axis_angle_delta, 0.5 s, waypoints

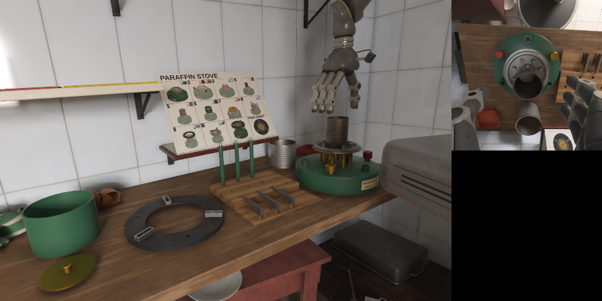R 553 -3 268, -1 2 -100, -35 94 2, 134, tips 0 -80 176, 30 77 178, 0 77 178, -30 78 178. Base. Camera -228 487 355, 96 -12 -25, -14 -99 -6

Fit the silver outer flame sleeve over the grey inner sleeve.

position: 0.2 0.0 0.1; rotation: -0.02 0.14 -0.99 6.7; gripper: 13.6; thumb: 0.0 -0.1 0.0; index: 0.0 0.0 0.0; middle: 0.0 0.0 0.0; ring: 0.0 0.0 0.0
base: 0.0 0.0 0.0
